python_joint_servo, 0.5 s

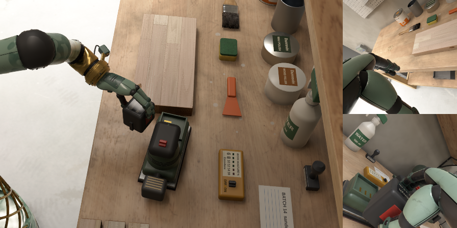R joints 112 35 28 97 -126 -89 144, 444 -389 105, 13 -48 -87, 24 -83 50, 60, tips 12 4 105, 18 77 106, 4 75 105. L joints 144 -2 73 88 108 74 -95, 378 -61 299, 0 0 -100, -100 0 0, 81, tips 13 10 103, 18 -89 104, 3 -89 105. Torso joints 754. Camera 37 -889 991, 42 41 -81, 75 -66 6
right.servo_j([1.956, 0.606, 0.485, 1.692, -2.194, -1.552, 2.513])
right.gripper.move(0.060)
right.move_thumb(0.012, 0.004, 0.105)
right.move_index(0.018, 0.077, 0.106)
right.move_middle(0.004, 0.075, 0.105)
left.servo_j([2.508, -0.028, 1.282, 1.534, 1.881, 1.297, -1.663])
left.gripper.move(0.081)
left.move_thumb(0.013, 0.010, 0.103)
left.move_index(0.018, -0.089, 0.104)
left.move_middle(0.003, -0.089, 0.105)
torso.move(0.754)

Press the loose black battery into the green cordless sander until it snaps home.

right.servo_j([1.981, 0.742, 0.388, 1.588, -2.527, -1.188, 2.363])
right.gripper.move(0.045)
right.move_thumb(0.016, 0.039, 0.098)
right.move_index(0.017, 0.058, 0.105)
right.move_middle(0.003, 0.066, 0.104)
left.servo_j([2.508, -0.025, 1.280, 1.543, 1.878, 1.292, -1.658])
torso.move(0.756)
